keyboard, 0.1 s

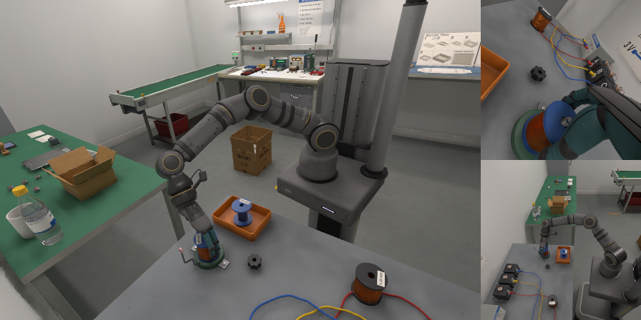R -126 482 415, 0 100 0, 57 0 -82, 71, tips 12 -3 105, 20 81 106, 5 80 106. Base. Camera 539, -4 51 86, 100 8 0

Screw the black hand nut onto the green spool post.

> d2 r12 s1 x1
